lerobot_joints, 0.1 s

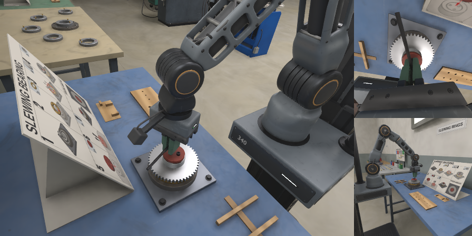R joints 10 16 118 0 45 -34, 444 -67 112, 1 0 -100, 41 -91 0, 5. Torso joints 505. Base. Camera 652 214 482, -47 -61 -63, -83 55 8
{"j1.pos": 9.9, "j2.pos": 16.2, "j3.pos": 118.1, "j4.pos": 0.0, "j5.pos": 45.1, "j6.pos": -34.4, "grip.pos": 5, "t1.pos": 505.0, "forward.pos": 0.0, "left.pos": 0.0, "turn_left.pos": 0.0}

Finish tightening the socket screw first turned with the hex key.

{"j1.pos": 9.9, "j2.pos": 16.4, "j3.pos": 118.2, "j4.pos": 0.0, "j5.pos": 44.8, "j6.pos": -30.3, "grip.pos": 0, "t1.pos": 504.8, "forward.pos": -0.1, "left.pos": 0.0, "turn_left.pos": 0.0}
